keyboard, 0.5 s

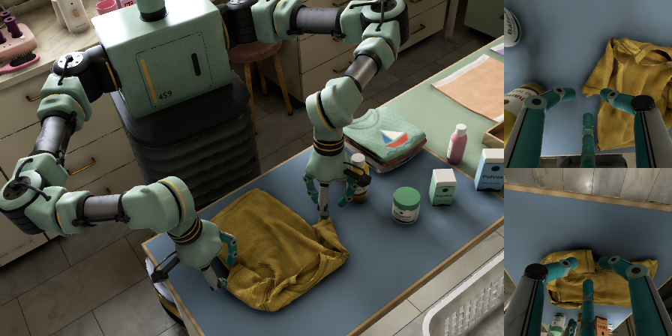R -167 817 554, 20 97 9, -19 -5 98, 36, tips 0 -26 147, 22 13 147, -23 13 146. L 62 817 702, -5 99 -12, -29 -13 -95, 44, tips 0 30 147, 26 -15 147, -26 -15 146. Base. Camera 1704, -9 70 71, 99 12 0

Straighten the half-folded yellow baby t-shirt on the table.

R> d3 f17 i3 e17 l3 L> a1 f17 k2 e5 j1
